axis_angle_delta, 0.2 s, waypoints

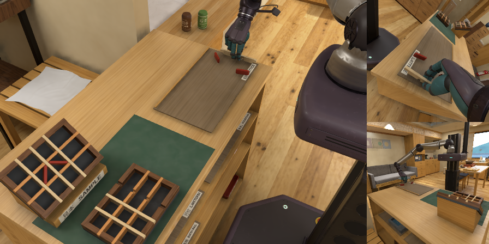R 448 -379 26, 0 0 -100, 5 100 0, 5, tips 15 37 124, 24 56 125, 7 56 125, -10 41 59, -22 40 54. Base. Camera 120 689 810, 32 -61 -73, -88 -47 0

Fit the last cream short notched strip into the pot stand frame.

position: 0.0 0.2 1.7; gripper: 0.0; thumb: 0.1 0.6 -0.2; index: -0.1 -0.3 -0.1; middle: 0.0 -0.3 -0.1; ring: 0.0 0.0 0.0; little: 0.1 0.0 0.1
base: 0.0 0.0 0.0
